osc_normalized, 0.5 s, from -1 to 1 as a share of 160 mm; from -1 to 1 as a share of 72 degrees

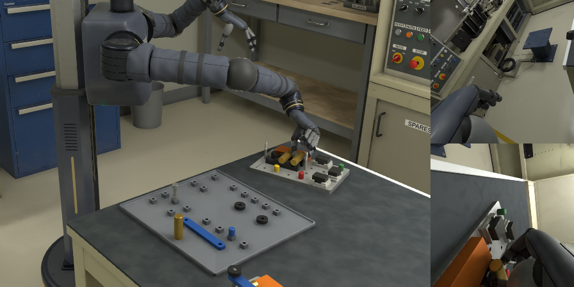R 603 -176 49, -31 -53 -79, 86 -51 0, 8, tips 16 30 124, 16 60 126, 7 45 63, -10 43 56, -22 41 51. L 423 293 256, 0 0 -100, -100 0 0, 96, tips 15 12 123, 21 -106 124, 4 -106 125, -12 -107 122, -28 -104 102. Base. Camera 275 -1794 802, 4 91 -41, 100 -3 3

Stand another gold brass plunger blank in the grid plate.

[0.008, 0.013, 0.053, 0.000, 0.000, 0.000, 0.74, -0.003, -0.170, 0.050, -0.022, 0.154, 0.058, 0.000, 0.000, 0.000, 0.000, 0.000, 0.000, 0.000, 0.000, 0.000, 0.000, 0.000, 0.000, 0.000, 0.000, 0.000, -1.00, 0.000, 0.000, 0.000, 0.000, 0.000, 0.000, 0.000, 0.000, 0.000, 0.000, 0.000, 0.000, 0.000, 0.000, 0.000, 0.000, 0.000, 0.000]
